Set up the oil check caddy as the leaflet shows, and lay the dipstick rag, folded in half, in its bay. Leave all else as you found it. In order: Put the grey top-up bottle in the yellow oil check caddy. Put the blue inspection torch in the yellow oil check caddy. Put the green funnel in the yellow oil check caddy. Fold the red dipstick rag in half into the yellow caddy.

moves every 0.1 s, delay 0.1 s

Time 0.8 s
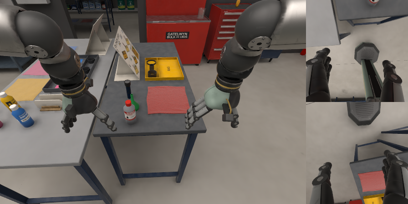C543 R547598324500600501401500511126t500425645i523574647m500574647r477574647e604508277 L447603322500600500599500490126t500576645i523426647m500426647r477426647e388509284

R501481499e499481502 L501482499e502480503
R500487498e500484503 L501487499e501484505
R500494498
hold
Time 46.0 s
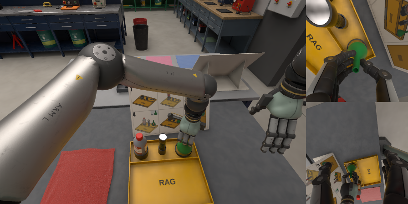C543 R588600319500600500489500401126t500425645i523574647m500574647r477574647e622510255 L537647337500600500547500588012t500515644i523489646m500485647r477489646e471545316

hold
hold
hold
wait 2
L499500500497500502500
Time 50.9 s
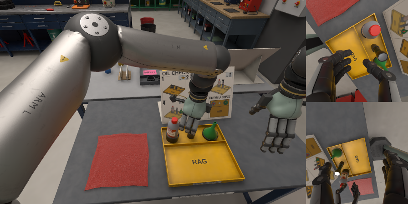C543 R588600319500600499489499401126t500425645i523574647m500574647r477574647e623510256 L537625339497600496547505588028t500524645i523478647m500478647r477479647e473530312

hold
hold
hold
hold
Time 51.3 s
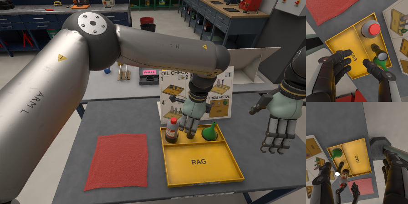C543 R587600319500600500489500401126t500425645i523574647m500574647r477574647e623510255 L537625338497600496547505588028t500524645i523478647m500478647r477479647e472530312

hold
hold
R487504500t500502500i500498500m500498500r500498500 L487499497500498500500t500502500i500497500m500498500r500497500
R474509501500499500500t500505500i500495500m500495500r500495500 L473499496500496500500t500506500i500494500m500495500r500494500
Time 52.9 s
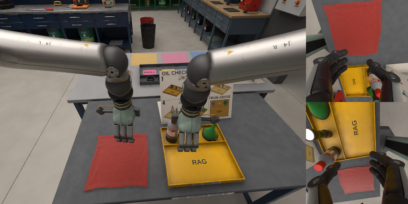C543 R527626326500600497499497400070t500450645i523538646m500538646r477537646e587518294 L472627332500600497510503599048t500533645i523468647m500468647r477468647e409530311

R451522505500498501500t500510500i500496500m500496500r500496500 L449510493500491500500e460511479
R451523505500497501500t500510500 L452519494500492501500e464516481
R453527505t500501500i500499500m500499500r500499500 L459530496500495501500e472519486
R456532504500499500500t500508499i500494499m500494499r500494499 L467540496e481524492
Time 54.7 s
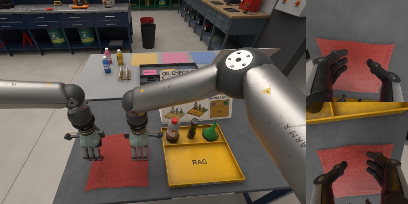C543 R486656330500600496503496400047t500467645i523531646m500531646r477531646e544544307 L438656329500600497497503600048t500534645i523468647m500468647r477468647e383548299

hold
hold
hold
R501508501500497500500e498511501 L500509496500497500500e499510501
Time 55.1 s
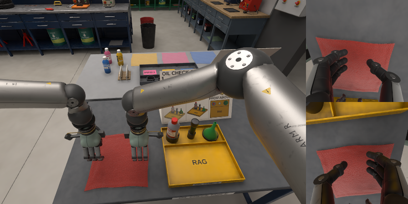C543 R486656330500600496503496400047t500467645i523531646m500531646r477531646e544544307 L439656329500600497497503600048t500534645i523468647m500468647r477468647e383548299

R501517502500495500500e498521502 L498518494500495500500e496519500
R501521502500495500500e499526503 L497522495500495500500e497522499
R500519502501497500500e499525502 L498521496500496500500e500518501
R501517500 L500519497
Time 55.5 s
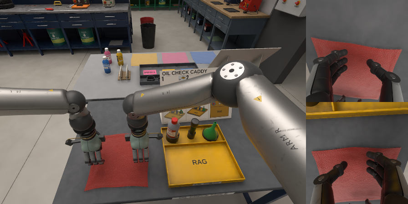C543 R486663332501600496509496401047t500467645i523531646m500531646r477531646e544550308 L438664327501600496491504600048t500534645i523468647m500468647r477468647e382553298

R501514499 L501516498
R501508498500499501500 L501509498
hold
R500501499500500500500
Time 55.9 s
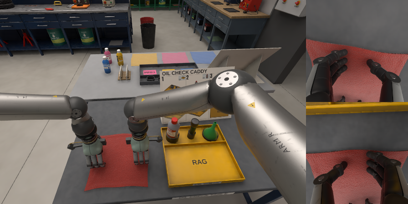C543 R486668332500600497510497401048t500466645i523531646m500531646r477531646e544556309 L438669327500600497490503599048t500534645i523468647m500468647r477468647e382558299

R500501499
Rt500501500i500499500m500499500r500499500 Lt500499501i500502500m500502500r500502500
Rt500504500i500495500m500495500r500495500 Lt500496501i500505500m500506500r500505500
R500502499
Lt500495500i500505500m500506500r500505500
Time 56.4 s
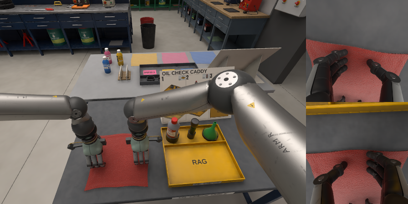C543 R486668332501600497510497401046t500467644i523531646m500531646r477531646e543556309 L438669327500600497490503599047t500534645i523469647m500469647r477469647e382558299

R501501498t500504500i500495500m500495500r500495500 Lt500494500i500505500m500506500r500505500
L500501498t500499500i500505500m500506500r500505500
Ri500495500m500495500r500495500 Li500505500m500506500r500505500
R501500497t500499500i500495500m500495500r500495500 Li500506500m500507500r500505500
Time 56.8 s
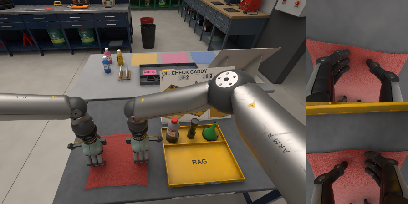C543 R486668333500600497510497401040t500468645i523526646m500526646r477526646e544556309 L438669327501600497490503599039t500532645i523474647m500475647r477475647e382557299

Ri500495500m500495500r500495500 L500500498i500506500m500507500r500505500
R500501498i500495500m500495500r500495500 Li500506500m500507499r500505500
Ri500495500m500495500r500495500 Li500506500m500507499r500505500
Ri500495500m500495500r500495500 Li500506500m500507499r500506500
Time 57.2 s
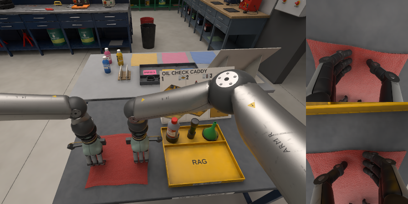C543 R486668332500600497510497401037t500467645i523522647m500521647r477522647e543556309 L437669327501600497490503599034t500533645i523480647m500481648r477480647e382557299

Ri500495500m500495500r500495500 Li500506500m500506500r500506500
Ri500495500m500495500r500494500 L501501499i500507500m500506500r500506500
Ri500494500m500494500r500494500 Li500507499m500506499r500506499
Ri500494500m500494500r500494500 Li500507499m500507499r500506499
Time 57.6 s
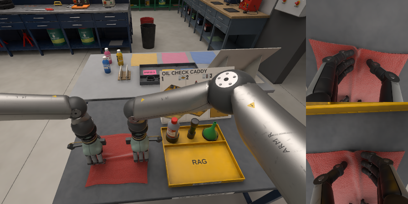C543 R486668332501600497510497401033t500467645i523517647m500517647r477518647e543556309 L437669327501600497490503599029t500533645i523485648m500487647r477485647e382557299

Ri500494499m500494499r500493499 Li500507499m500506499r500506499
Rt500500501i500493499m500493499r500493499 L500500499i500506499m500505500r500505500
R501501500m500493499r500493499 Li500506499m500505500r500504500
R501500500i500494500r500494500 L500501499i500506500m500505500r500504501
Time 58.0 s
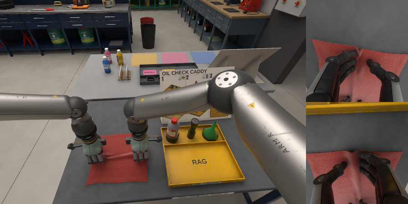C543 R486668332501600497510497401028t500466645i523512647m500512647r477512647e543556309 L438669327501600497490503599023t500533645i523491647m500493647r477491646e382557299

Ri500495500m500494500r500494500 Li500505500m500506500r500505500
Rt500499500i500495500m500495500r500494500 Li500505500r500505500
Ri500494500m500495500r500493499 Li500503499m500502499
Ri500494500m500494500r500493499 L500500500t500493499i500504498m500504498r500503499
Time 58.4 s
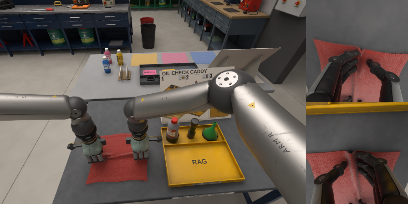C543 R486668332500600497510497401022t500467645i523507647m500506647r477507648e543556309 L438669327501600496490504599020t500533645i523495647m500496648r477496647e382557299

Rt500502499i500499499m500498499r500497498 Lt500488497i500506497m500506497r500505498
R501501500t500507499i500497498m500497498r500496498 L500501500t500484496i500507497m500508497r500506497
Rt500513498i500495497m500495497r500494497 Li500507497m500507497r500506497
Rt500515497i500493497m500494497r500493497 Lt500490497i500506498m500506498r500505498
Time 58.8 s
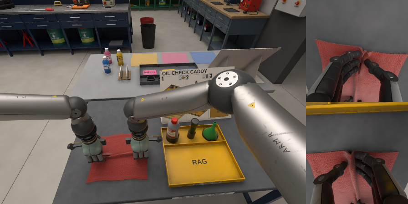C543 R486668332500600497510497401017t500468645i523503646m500502646r477502646e544556309 L437669327501600496490504599005t500524643i523501645m500501645r477500645e382558299

Lr500505499
Rt500510497i500495498m500495498r500495498 Lt500493498
Rt500507498i500496499m500495499r500496499 Lt500493498r500504499
hold
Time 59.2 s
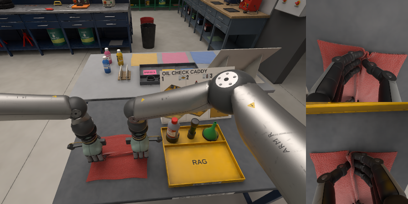C543 R486668332500600497510497401004t500478643i523497644m500499644r477496644e544556308 L438669327501600496490504599002t500521643i523505644m500501646r477504645e382557299

Rt500507499
Rt500507498i500498500m500495498
R501498499t500508498 L501498499t500493498
R501488499 L501488499
R501477499 L501477499
R502469498 L502469498
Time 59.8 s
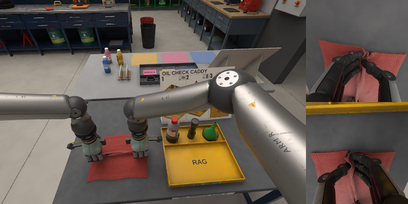C543 R486667332501600496510496401003t500478643i523494644m500499645r477495644e544555308 L438667327501600496490504599001t500519643i523505644m500501646r477505644e382557298

R503465496t500508498 L503465497
R505461493 L505461494501501500500
R508458490501501500500 L509458492e498481495
R513454486502502500500 L515454489502501501500e503475499
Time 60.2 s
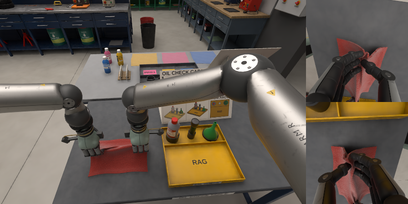C543 R487652331500600497510497401003t500479644i523494644m500499646r477495644e548545308 L438653326501600497490503599000t500519642i523505644m500501646r477506644e379551295

R520453484502503500500 L522452487502502501500e511467503
R533461487 L534461490501502501500t500496499e522467513
R545473492500501500500t500508497 L546474494e537467523
R542487498 L543487499500501500500t500504503i500494503m500497501r500494503e536477522
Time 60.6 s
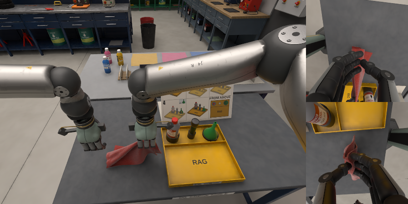C543 R496633326500600500507500400003t500479644i523494644m500499646r477494644e562532306 L448634322500600500492499600000t500516642i523506643m500503646r477506644e384538297

R523496500500500500500 L523495501t500502503i500490503m500494501r500490503
L505500499t500501503m500494501
R496499498 Lt500498501
Lt500496500
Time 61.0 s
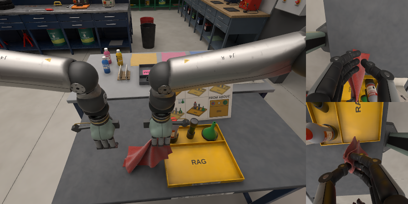C543 R506630325500600500507500400003t500479644i523494644m500499646r477494644e571530304 L458631321499600500493500600003t500518645i523498646m500497647r477498646e392532302

Lt500495500
Lr500499500
Lt500496500
R501499499 Lt500496500
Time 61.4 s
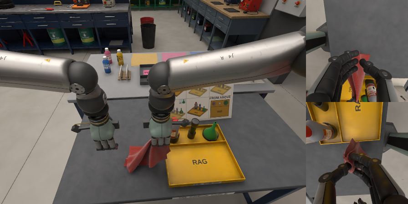C543 R506630325500600500507500400003t500479644i523494644m500499646r477494644e571530304 L458631322500600500493499600000t500514645i523496646m500496647r477496647e392532302

Lt500496500
Lt500496500
Lt500495500
Lt500495500
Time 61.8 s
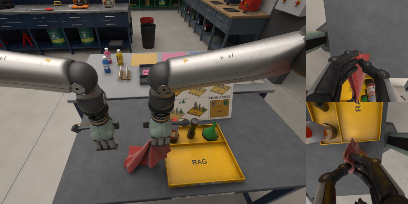C543 R506630325500600500507500400003t500479644i523494644m500499646r477494644e571530304 L458631322500600500493500600000t500511645i523496646m500495647r477496647e392532302

Lt500497499i500502500m500503499r500502500
Lt500497498r500502499
Lt500497498
Li500501499
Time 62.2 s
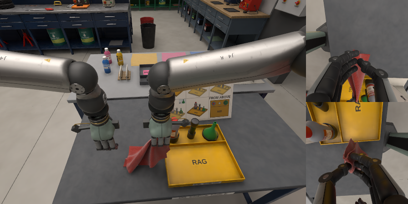C543 R506630325500600500507500400003t500479644i523494644m500499646r477494644e571530304 L458631322500600500493500600000t500509645i523497647m500494647r477497646e392532302

hold
hold
hold
hold
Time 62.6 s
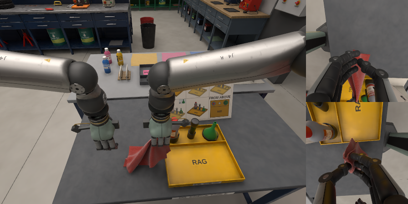C543 R506630325500600500507500400003t500479644i523494644m500499646r477494644e571530304 L458631322500600500493500600000t500509645i523498646m500494647r477498646e392532302

hold
hold
hold
hold
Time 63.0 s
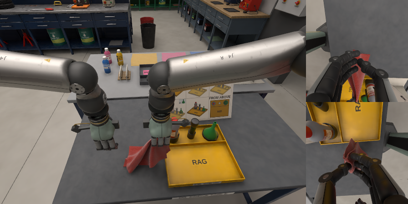C543 R506630325500600500507500400003t500479644i523494644m500499646r477494644e571530304 L458631322500600500493500600000t500509645i523498646m500494647r477498646e392532302

hold
hold
hold
L501501497501499498500t500498499i500498500m500502498r500499500
L501503495501498495500t500507501i500489502m500493500r500489502
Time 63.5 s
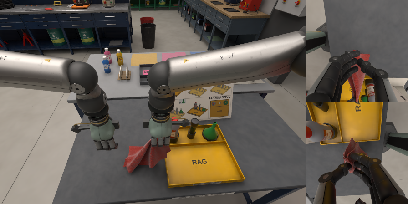C543 R506630325500600500507500400003t500479644i523494644m500499646r477494644e571530304 L458631322500600501493499600000t500509645i523498646m500494647r477498646e391532302

L501506494502497491500t500520501i500478502m500485500r500478502
L501508492502496489500t500525500i500475501m500473500r500475501
L501510491503495488500t500522500
L501511491503495487500t500514499i500485499r500485499
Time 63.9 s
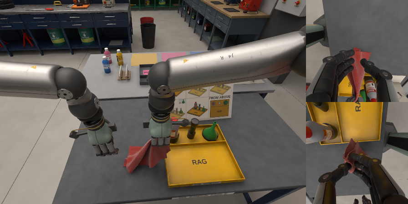C543 R506630325500600500507500400003t500479644i523494644m500499646r477494644e571530304 L458634320511599503489498599022t500522646i523481647m500482647r477481647e384537297

L501511491503495487500
L501511491503495487500
L502511491503495486500r500497500
L502511491503495486500
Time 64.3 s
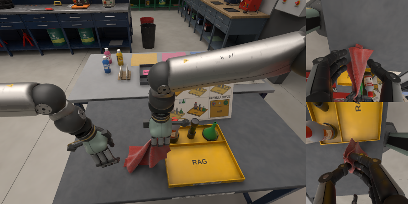C543 R506630325500600500507500400003t500479644i523494644m500499646r477494644e571530304 L459639316530595508481497598051t500535645i523467646m500467647r477467647e372547286

L501511491503495487500
L501511491503495487500
L501510492503495487500
L501509492502495489500
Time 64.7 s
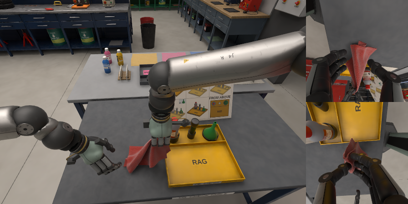C543 R506630325500600500507500400003t500479644i523494644m500499646r477494644e572530304 L460645313549586516472499596052t500536645i523466646m500466647r477466647e361558268

L501507494502497492500
L501504496502498494500
hold
L501500498
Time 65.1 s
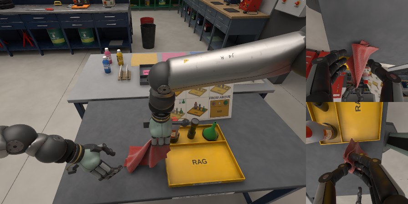C543 R506630325500600500507500400003t500479644i523494644m500499646r477494644e572530304 L461647311557580520468500595052t500536645i523466646m500466647r477466647e359561262

hold
hold
hold
R499489498
R496478498
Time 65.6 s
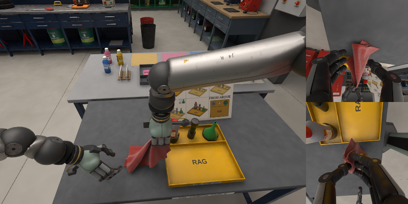C543 R506630325500600500507500400003t500479644i523494644m500499646r477494644e572530304 L461647311558579520468500595052t500536645i523466646m500466647r477466647e358561261

R495472499
R495471498
R495471498e492475490
R494471499e490472488
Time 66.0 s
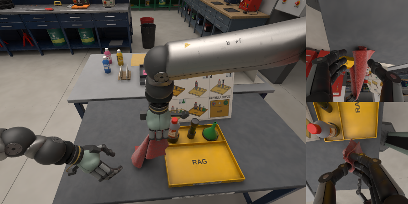C543 R503616325500600500507500400003t500479644i523494644m500499646r477494644e570521301 L461647311558579520468500595052t500536645i523466646m500466647r477466647e358561261

R495473499e492480490
R496477498
R499486499
hold
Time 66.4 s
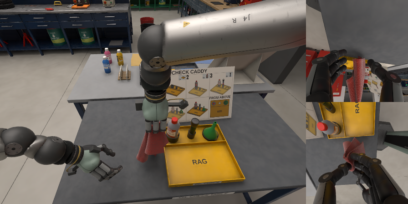C543 R501607325500600500507500400003t500479644i523494644m500499646r477494644e568514298 L461647311558579520468500595052t500536645i523466646m500466647r477466647e359561261

hold
R501500498
hold
hold
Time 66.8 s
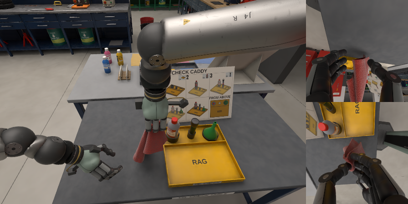C543 R501607325500600500507500400003t500479644i523494644m500499646r477494644e568514297 L461647311558579520468500595052t500536645i523466646m500466647r477466647e358561261

hold
hold
hold
hold
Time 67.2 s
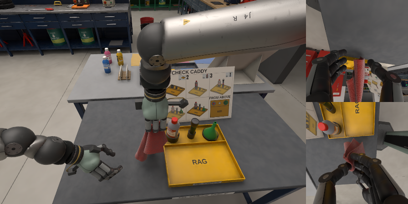C543 R501607325500600500507500400003t500479644i523494644m500499646r477494644e568514297 L461647311558579520468500595052t500536645i523466646m500466647r477466647e358561261

hold
hold
hold
R501499499
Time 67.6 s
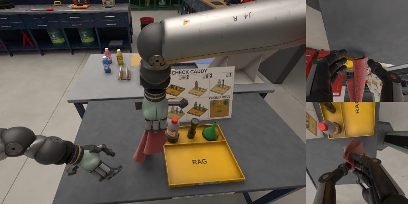C543 R501607325500600500507500400003t500479644i523494644m500499646r477494644e568514297 L461647311558579520468500595052t500536645i523466646m500466647r477466647e359561261

hold
hold
hold
hold
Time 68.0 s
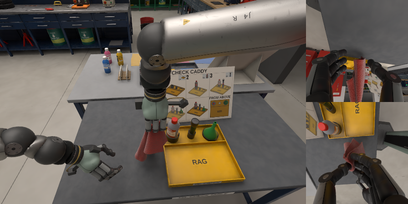C543 R501607325500600500507500400003t500479644i523494644m500499646r477494644e568514297 L461647311558579520468500595052t500536645i523466646m500466647r477466647e359561261

hold
hold
hold
hold
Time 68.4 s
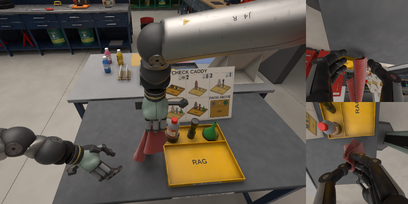C543 R501607325500600500507500400003t500479644i523494644m500499646r477494644e568514297 L461647311558579520468500595052t500536645i523466646m500466647r477466647e359561261

hold
hold
hold
hold
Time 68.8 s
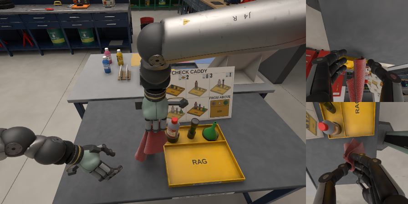C543 R501607325500600500507500400003t500479644i523494644m500499646r477494644e568514297 L461647311558579520468500595052t500536645i523466646m500466647r477466647e359561261

hold
hold
hold
hold
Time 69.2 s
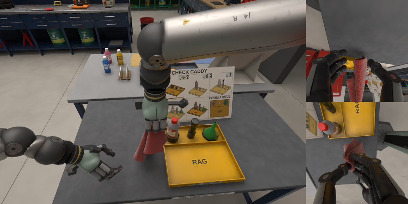C543 R501607325500600500507500400003t500479644i523494644m500499646r477494644e568514297 L461647311558579520468500595052t500536645i523466646m500466647r477466647e359561261

hold
hold
hold
hold
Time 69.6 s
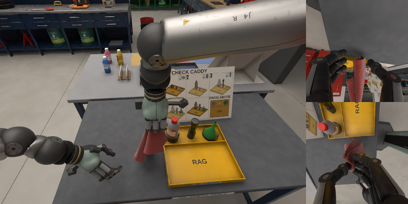C543 R501607325500600500507500400003t500479644i523494644m500499646r477494644e568514297 L461647311558579520468500595052t500536645i523466646m500466647r477466647e359561261

hold
hold
hold
hold
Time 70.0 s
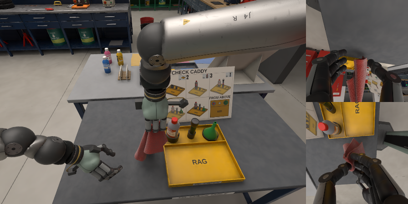C543 R501607325500600500507500400003t500479644i523494644m500499646r477494644e568514297 L461647311558579520468500595052t500536645i523466646m500466647r477466647e359561261

hold
hold
hold
hold
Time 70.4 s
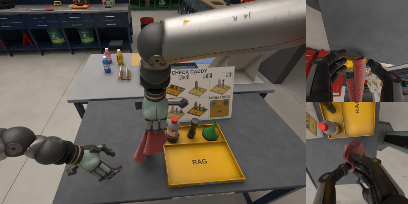C543 R501607325500600500507500400003t500479644i523494644m500499646r477494644e568514297 L461647311558579520468500595052t500536645i523466646m500466647r477466647e359561261

R501499499500504500500 L504498502501501499500t500503500i500496500m500496500r500496500
R501499499500508500500 L507496506503501498500t500505500i500495500m500495500r500495500
R501499499500512500500 L509495509504502497500
R501499499501516500500e498497499 L511494510505503496500
